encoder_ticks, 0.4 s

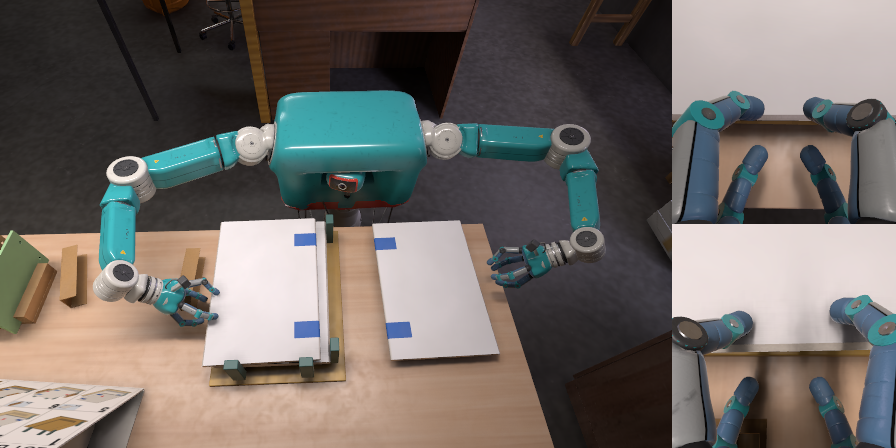R joints 59 85 -51 84 -42 81 -124, 473 -375 69, 0 71 -71, 70 -51 -51, 63, tips 0 -38 123, 50 0 123, 0 38 122, -38 0 123. L joints 56 96 -57 95 -25 74 -133, 420 361 82, -1 -82 -57, -70 -41 59, 41, tips 0 28 123, 28 0 123, 0 -27 123, -27 0 123. Torso joints 331. Base. Camera 854 -97 955, -57 5 -82, 6 100 2
2721,3013,1471,3002,1566,2970,636,63,0,-38,123,50,0,123,0,38,122,-38,0,123,2685,3138,1396,3131,1766,2889,530,41,0,28,123,28,0,123,0,-27,123,-27,0,123,331,0,0,2048

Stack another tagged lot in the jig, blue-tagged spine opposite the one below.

2660,3133,1504,3137,1627,2926,642,62,0,-40,123,41,0,123,0,39,123,-39,0,123,2685,3138,1396,3131,1766,2889,529,42,0,28,123,28,0,123,0,-27,123,-29,0,123,331,0,0,2048
